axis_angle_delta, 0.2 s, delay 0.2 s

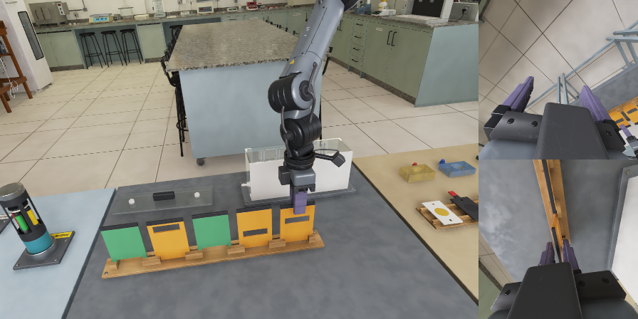R 216 -509 932, 0 1 -100, -61 -79 0, 20. L 568 -7 1131, 0 0 -100, 0 -100 0, 94. Base. Camera 708 -177 1415, -58 -64 -50, -71 70 -7

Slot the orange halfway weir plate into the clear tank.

right position: 0.1 0.0 -0.2; rotation: -0.77 -0.63 0.03 0.2; gripper: 0.0
left position: 0.0 0.0 0.0
base: 0.0 0.0 0.0
